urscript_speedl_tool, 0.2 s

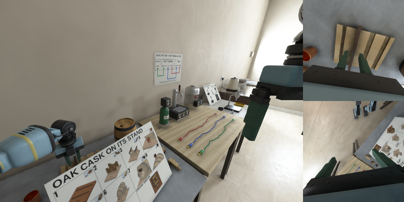R 247 127 173, 0 100 0, -100 0 0, 110. L -407 497 430, 0 100 0, 77 0 63, 32. Base. Camera 565, 0 34 94, 100 0 0

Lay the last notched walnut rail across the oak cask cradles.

speedl(in_tool([0.000, 0.000, 0.000, 0.00, 0.00, 0.00]), a=5) # right
rq_move(0) # right
speedl(in_tool([-0.012, 0.004, 0.108, 0.00, 0.00, 0.00]), a=5) # left
rq_move(181) # left
set_base([0.000, 0.000, 0.00])
